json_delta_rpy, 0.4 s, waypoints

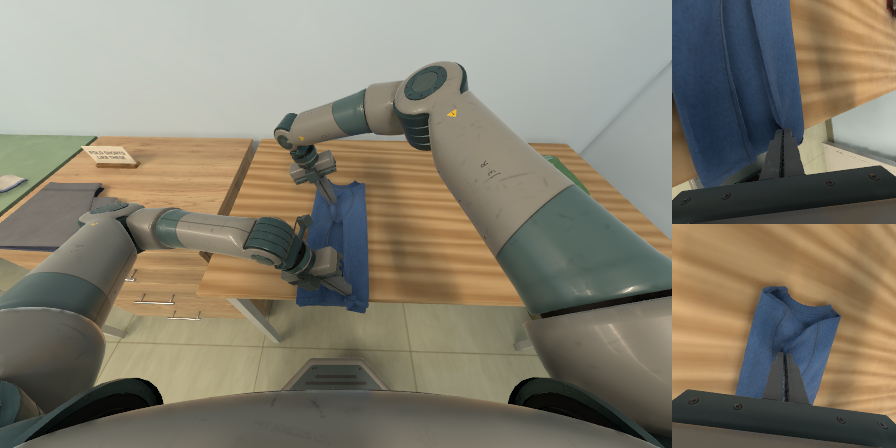R 661 14 34, 1 -38 -93, 4 -93 38, 4. L 353 -23 25, 0 -54 -84, -6 -84 54, 3. Base. Head 0 52. Camera 131 2 574, 62 0 -79, 0 -100 0

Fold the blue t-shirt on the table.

{"right": {"position": {"x": 0.0, "y": -19.7, "z": -2.2}, "rotation": {"roll": -0.1, "pitch": -0.1, "yaw": 0.1}, "grip": 0.00}, "left": {"position": {"x": 0.0, "y": -13.0, "z": -0.4}, "rotation": {"roll": 0.3, "pitch": 0.0, "yaw": 0.0}, "grip": 0.00}, "base": {"forward": -0.5, "left": 0.0, "turn_left": 0.0}, "head": {"pan": -0.2, "tilt": -0.1}}
